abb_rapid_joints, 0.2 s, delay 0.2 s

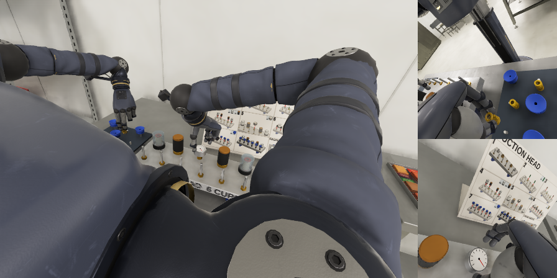R joints 104 18 -112 108 62 -83 117, 524 -35 116, 0 2 -100, 93 -36 0, 55, tips 15 12 124, 24 81 126, 6 82 126, -10 40 66, -21 39 60. L joints 92 41 -106 61 130 -99 -123, 537 293 98, 0 0 -100, 78 63 0, 8, tips 15 -35 124, 24 -57 126, 7 -58 126, -10 -43 56, -22 -42 51. Torso joints 706. Base. Camera 20 -189 489, 81 21 -55, 30 -95 8
T_ROB_R: MoveAbsJ [103.6,17.6,-111.7,108.2,62.0,-82.9,117.1], vmax, fine, tool0;
T_ROB_R: g_MoveTo 54.9;
T_ROB_R: Set_thumb [15.4,11.7,124.3];
T_ROB_R: Set_index [23.7,81.5,125.7];
T_ROB_R: Set_middle [6.1,81.7,125.6];
T_ROB_R: Set_ring [-9.9,40.0,65.7];
T_ROB_R: Set_little [-21.1,39.2,59.8];
T_ROB_L: MoveAbsJ [92.3,40.7,-105.8,60.7,129.6,-98.8,-122.7], vmax, fine, tool0;
T_ROB_L: g_MoveTo 8.0;
T_ROB_L: Set_thumb [15.2,-34.7,124.0];
T_ROB_L: Set_index [23.8,-57.0,126.0];
T_ROB_L: Set_middle [6.7,-58.3,125.7];
T_ROB_L: Set_ring [-10.1,-43.3,55.8];
T_ROB_L: Set_little [-21.9,-41.6,51.1];
Set_torso [706.1];
Set_base [0.0,0.0,0.0];

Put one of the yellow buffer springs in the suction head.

T_ROB_R: MoveAbsJ [111.4,31.3,-111.2,117.0,65.2,-80.8,107.3], vmax, fine, tool0;
T_ROB_R: g_MoveTo 51.8;
T_ROB_R: Set_thumb [15.5,12.7,124.3];
T_ROB_R: Set_index [23.7,79.5,125.7];
T_ROB_R: Set_middle [6.1,79.4,125.6];
T_ROB_R: Set_little [-21.7,39.1,59.3];
T_ROB_L: MoveAbsJ [98.0,39.6,-104.8,74.0,134.6,-91.5,-104.5], vmax, fine, tool0;
T_ROB_L: g_MoveTo 0.0;
T_ROB_L: Set_thumb [16.7,-45.3,120.6];
T_ROB_L: Set_index [22.2,-50.4,123.9];
T_ROB_L: Set_middle [6.4,-53.6,123.6];
T_ROB_L: Set_ring [-10.3,-43.6,55.6];
T_ROB_L: Set_little [-21.2,-40.7,52.0];
Set_torso [704.4];
Set_base [0.1,0.0,0.0];
